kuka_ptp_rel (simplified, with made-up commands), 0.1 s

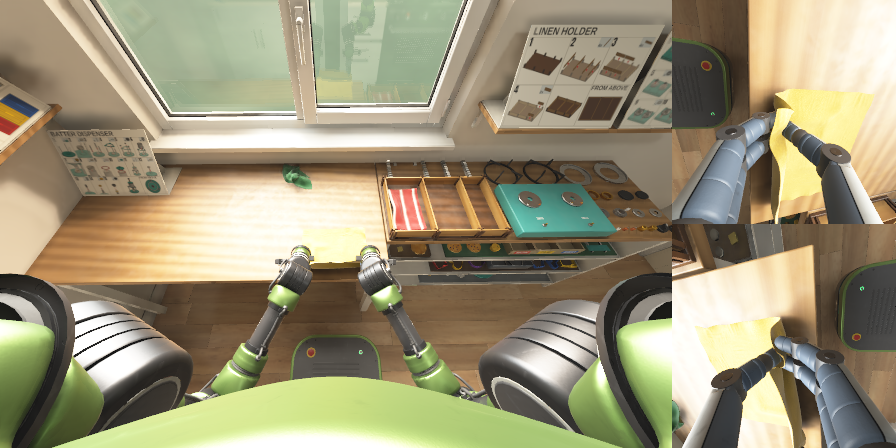R joints -28 -21 120 -30 -53 -142, 419 -112 852, 24 -1 -97, -97 4 -24, 0, tips 0 -7 145, 12 -1 146, -12 0 146. L joints -27 -21 120 -28 -52 -144, 419 114 852, 23 0 -97, 97 2 23, 0, tips 0 3 146, 12 -6 147, -12 -6 147. Torso joints 660. Base. Head 0 58. Camera 100 0 1651, 53 0 -85, 0 -100 0

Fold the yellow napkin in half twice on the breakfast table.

R: PTP_REL {A1 1.54, A2 3.13, A3 -1.89, A4 2.59, A5 -3.16, A6 -2.78}
R: GRIP(0.3)
L: PTP_REL {A1 1.49, A2 3.03, A3 -1.54, A4 2.82, A5 -3.53, A6 -2.93}
